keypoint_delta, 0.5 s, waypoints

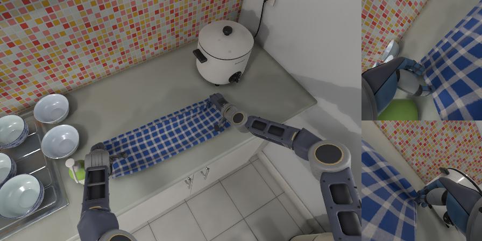R 132 885 577, -26 86 45, -42 -52 74, 0, tips 11 41 104, 19 43 106, 3 42 106, -10 39 103. L -311 895 325, 2 100 1, 53 -1 -85, 43, tips 13 -12 104, 17 -67 105, 3 -67 105, -11 -67 102. Camera 1759, 0 88 48, 100 0 0

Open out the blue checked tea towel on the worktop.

R500500500t509540472i495472483m502486491r500500500 L500493520494500505503499499t500500500i501501500m500500500r500500500
